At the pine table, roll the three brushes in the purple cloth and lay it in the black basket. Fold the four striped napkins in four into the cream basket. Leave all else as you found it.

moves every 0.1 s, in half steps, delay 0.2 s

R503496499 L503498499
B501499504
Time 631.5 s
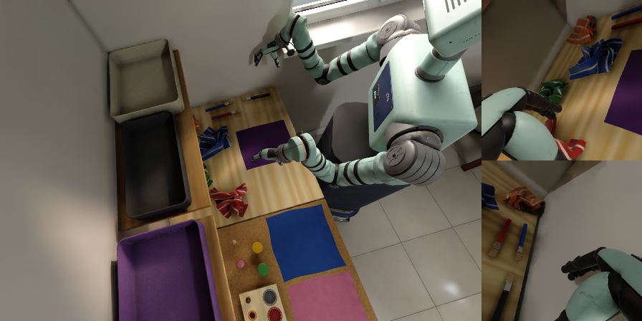C566 R518680447500600500402500521080t513490603i518589604m503589605e584693441 L512690332500600500598500479081t513510603i518411604m503410605e578704320

B503495516
B507491531
B510487544
B512483555
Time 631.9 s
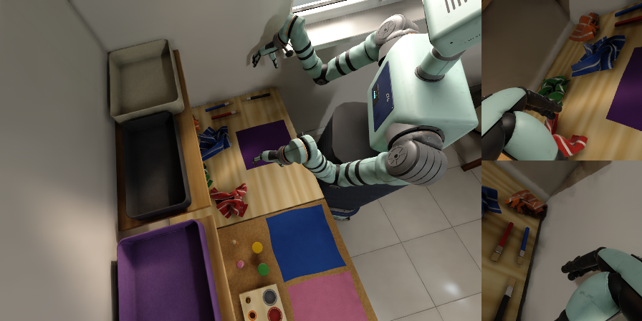C566 R514680444500600500402500517080t513490603i518589604m503589605e582693441 L513690329500600500598500482081t513510603i518411604m503410605e579704320

B514481564
B516480568
L503496499 B516480569
B515481566
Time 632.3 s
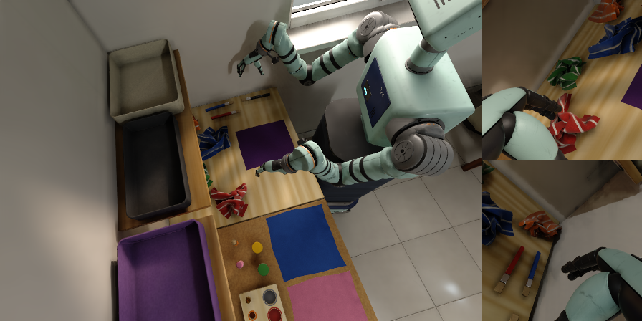C566 R496680432500600500400500500080t513490603i518589604m503589605e565693440 L515690319500600500600500500081t513510603i518411604m503410605e582704320

B513483560
B511485550
B508489537
B505494522
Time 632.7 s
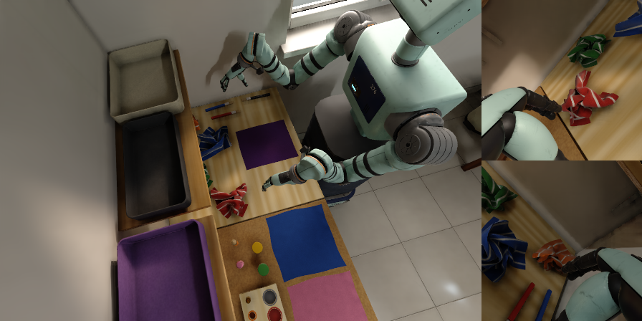C566 R480680415500600500402500481080t513490603i518589604m503589605e545693436 L520690308500600500598500519081t513510603i518411604m503410605e585704322

hold
hold
hold
hold
